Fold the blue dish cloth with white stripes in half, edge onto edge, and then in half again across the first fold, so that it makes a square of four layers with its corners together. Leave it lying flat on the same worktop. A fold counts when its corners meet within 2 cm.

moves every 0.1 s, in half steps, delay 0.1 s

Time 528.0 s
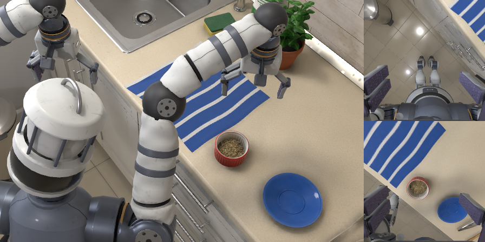C554 R552717426500600500599500485120e499689396 L441714433500600500599500485120e385688411

hold
R491510511494498499500 L503500504500498500500
R480524528482494495494 L507500508501496498491
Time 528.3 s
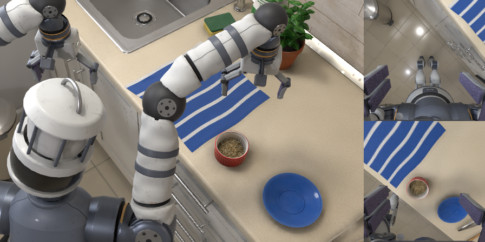C554 R551718427500600499599500486120e499689396 L441714433500600500599500486120e386688411

R466540548470490492500 L514504517502490497500
R453552563462486490494 L519508524503486495482
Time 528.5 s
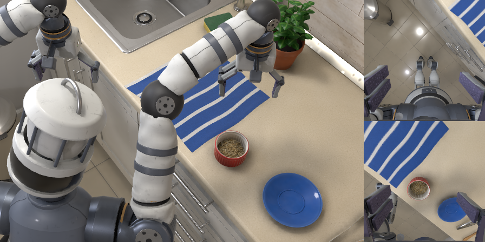C554 R549720430502600492599497488114e498690398 L442714434501600501599499488120e386688411

R442560566459480486500 L526514531504482493500
R434564560459474486493e474548543 L532518536507478488487
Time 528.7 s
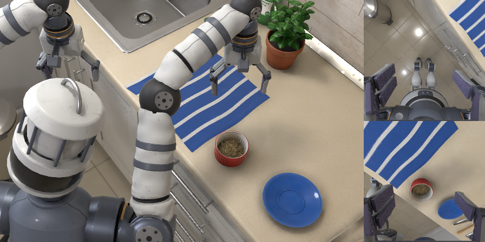C554 R544726437507597479599491494108e497696404 L444715436502600501600498493102e387688412

R425562547464470487500e455536527 L537528544509472484500
R419560535469466485491e430530518 L542536549510468483485
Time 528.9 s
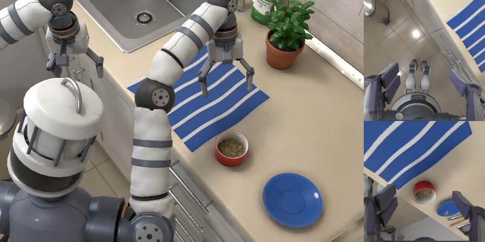C554 R535734443517592463598485509101e492703410 L449718442508600505600492504090e389690413

R415556525473462487500e416524506 L547550556510464478500
R419550518475460491500e429512497 L547564559512464475500e480534539
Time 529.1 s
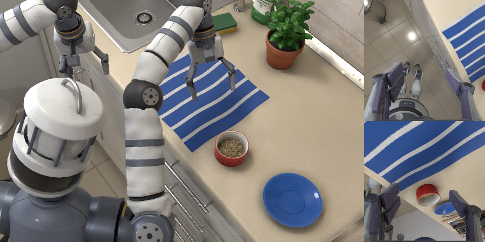C554 R527740446527586457595482524092e483706411 L453723447513599509598485516077e389691415

R440534512482470495500e463492488 L538554547511472476500e477536540
R471518507490484497500e503480486 L520528522506486485500
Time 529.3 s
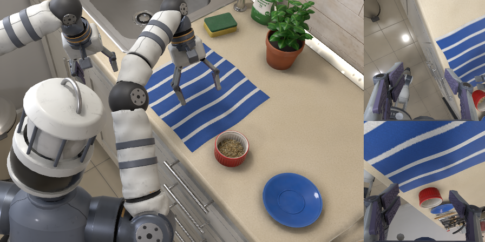C554 R520744447535582455591481537092e478706410 L457729453520597515594477526077e387695419

Re528472486
R501498498e537472487 L501500498
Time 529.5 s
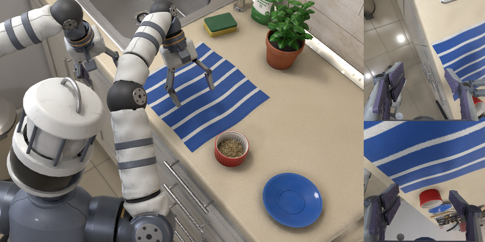C554 R519745448537581454590481539092e480703409 L458730453522596516593474527077e386696420

Re541476489 L499500502500500500500
Re543482490 L499502502
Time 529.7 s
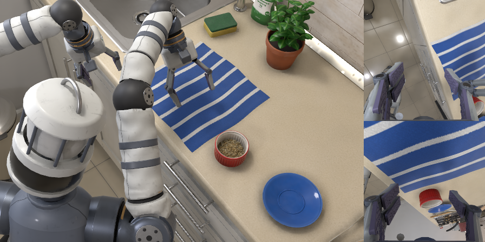C554 R519744448537581455590481539092e482702408 L458730453522596516593474527077e386696420

Re543486492
Re545488493
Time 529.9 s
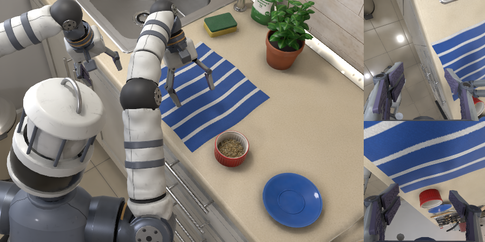C554 R519744448537581455590481539092e486700407 L458730453522596516593475527077e386696420

Re547492494
R500502500502500501491e546494496 L500502500500500500487
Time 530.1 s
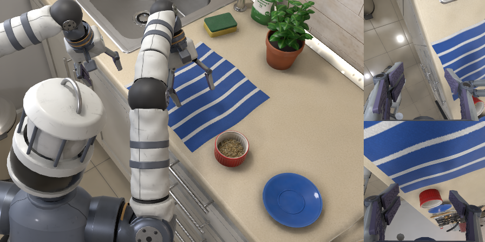C554 R519744448536581455590481539092e493698406 L458730453522596516593474527077e386696420

R495506488503492502500e533478477 L509516512501492494500
R489512471503482502500e555462455 L522536526504482484500
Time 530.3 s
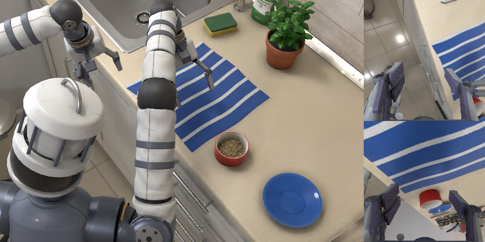C554 R519745447537582456590481540092e497696404 L459731454523596517592473529074e386696420

R481516460506472501500e598468447 L530552537506478478482
R481514448513470501488e643492445 L531552536506478478500
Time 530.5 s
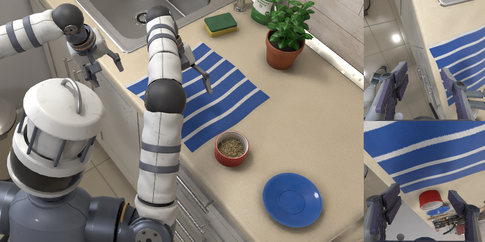C554 R517747443541582462585480548083e506692399 L462736458528594521587466535056e384698422

R483510436523472499500e651514443 L528552532506480478500
R487510426531472497500e634528442 L525548530506482478500
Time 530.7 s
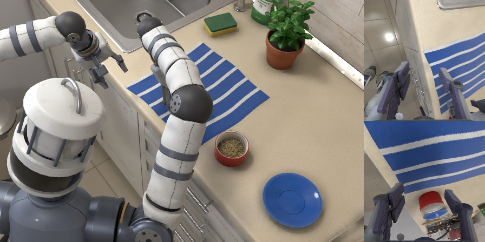C554 R515748436546585473579475556077e521693393 L465742461533591525581459541056e383700424

R491524414535470495500e615536443 L524558532508482474500
R495540408535470490500e597540446 L525566533509482471500
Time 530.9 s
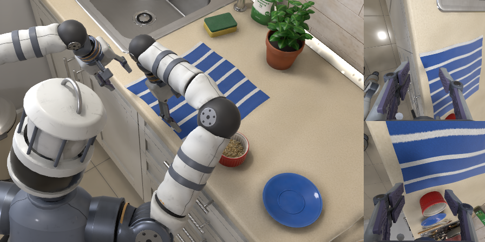C554 R514749430549586486574467559077e527694390 L466746463537589528577454544056e382701425

R500544418531476490500e570538461 L521560523508486473500
R505542434521482491500e546530475 L513544514507492479500
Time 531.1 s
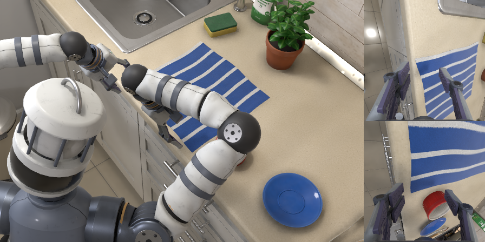C554 R513753421554584505565455561077e538698384 L469753467544584533569445547056e380703426

R505526462509492496500 L505524507505496487500
hold
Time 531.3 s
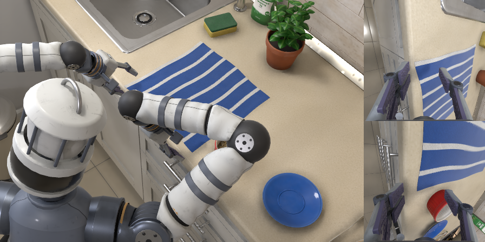C554 R514757415556582515560448561077e543701381 L470756468548580536564440547056e378705427

hold
hold
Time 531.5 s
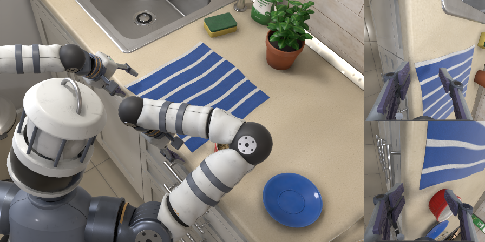C554 R514757415555582515560448561077e544702380 L470757468549579537563438547056e377705427

hold
R498520499 L501518498500500500497
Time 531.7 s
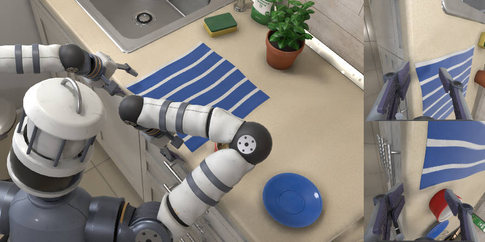C554 R514757415555582514560449561077e544702380 L470757468549579537563439547056e377705427

R498538499 L498536499
R498544499 L498544499
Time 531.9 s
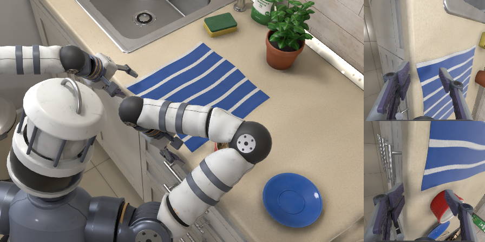C554 R514760415555582514560449561077e544702381 L470759468549579537563439547056e377705427

R498540499 L498538499
R498530499 L498530499
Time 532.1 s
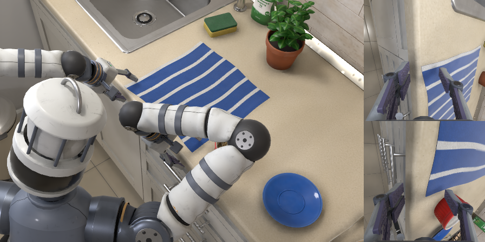C554 R514765415556582514560449561077e543703383 L470765468549579537563438547053e378707428

R500520500 L500522500
R500510500
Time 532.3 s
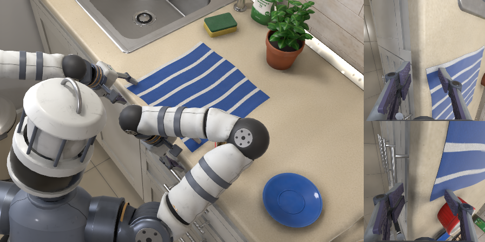C554 R514767415556582513560449561077e543704384 L470767468549579537563438547053e378707429

hold
R500502500500500500500
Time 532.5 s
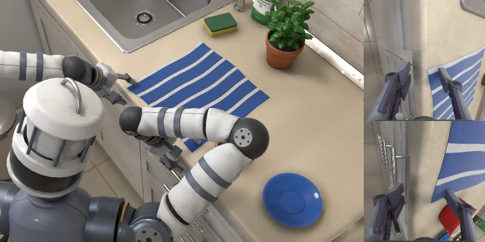C554 R514768415556582514560449561077e543704384 L470767468550578537563438547053e378707429

R500502500500500500497
R500502500500500500497
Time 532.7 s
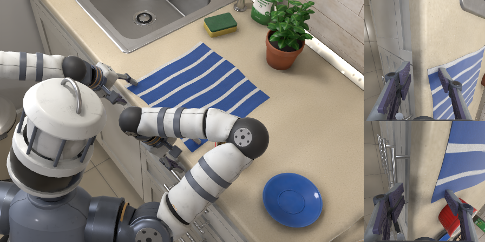C554 R514768415556582514560448561077e543704384 L470767468550578537563438547053e378707429

hold
hold
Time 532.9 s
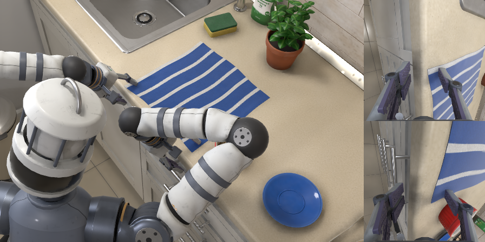C554 R514768415556582514560448561077e543704384 L470767468550578537563438547053e378707429

hold
hold
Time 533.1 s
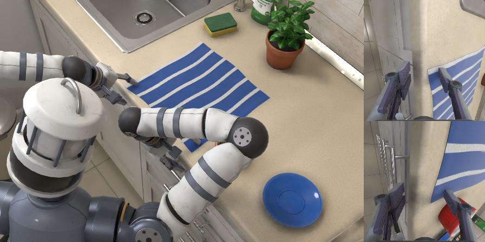C554 R514768415556581515560448561075e543704384 L470767468550578537563438547053e378707429

hold
R491504492 L496504495
R481504485 L489506491e487506502
